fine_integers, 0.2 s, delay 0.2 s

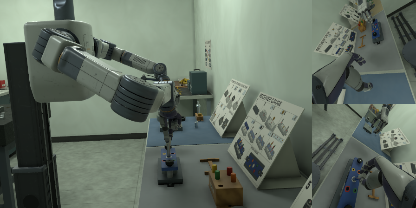R 399 5 137, 1 1 -100, 17 99 2, 12, tips 15 34 124, 24 59 125, 6 61 125, -10 43 56, -22 42 51. L 410 387 163, 0 0 -100, -43 90 0, 68, tips 15 -5 124, 23 -88 125, 6 -88 125, -10 -40 65, -22 -39 59. Base. Camera 394 -1227 475, -3 99 -16, 100 2 -5
39852,526,13731,2652,31216,234,1162,1484,3366,12391,2372,5910,12479,625,6144,12488,-1008,4302,5589,-2189,4187,5094,41013,38659,16302,-6871,30609,25,6815,1509,-512,12424,2336,-8822,12546,624,-8832,12506,-984,-3976,6546,-2152,-3921,5949,0,0,0

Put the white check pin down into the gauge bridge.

39863,524,13053,2652,31205,226,23,1700,4832,11887,2189,5247,12281,594,5358,12172,-1020,4330,5571,-2153,4186,5093,41021,38689,16282,-6871,30611,22,6774,1501,-540,12425,2333,-8806,12546,650,-8881,12502,-986,-3961,6528,-2103,-3927,5880,-1,2,1
